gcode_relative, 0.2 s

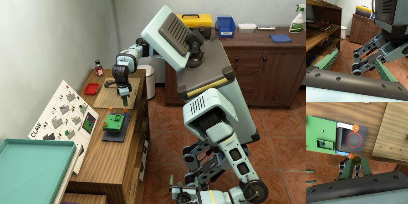R 481 -64 974, 0 0 -100, 32 -95 0, 23. L 166 287 753, -8 -96 -27, -100 8 1, 110. Base. Camera 260 990 1839, 5 -77 -63, -100 -2 -4

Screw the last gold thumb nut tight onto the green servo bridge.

T1 G91 G1 X1.4 Y46.2 Z10.7 A0.0 B0.0 C0.0 S13.9
